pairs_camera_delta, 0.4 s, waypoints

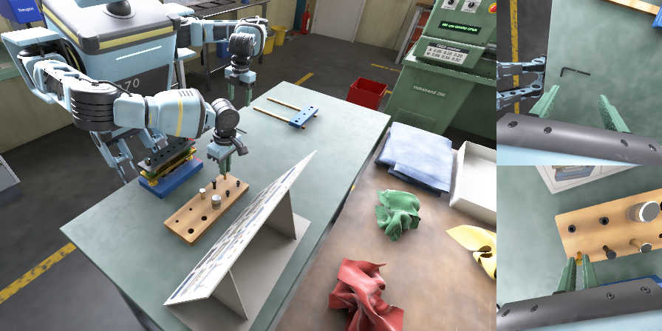R -76 13 871, -5 74 67, -58 52 -63, 12. L -35 -261 1052, -5 74 67, 82 41 -40, 70. Base. Camera 660, 4 -74 -67

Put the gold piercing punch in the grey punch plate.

R: position x=-1 y=-20 z=-16 grip=-12 | L: position x=+1 y=+0 z=+0 rotation rx=+0.1 ry=-0.3 rz=-0.2 | base forward=+0 left=+0 turn_left=+0.0
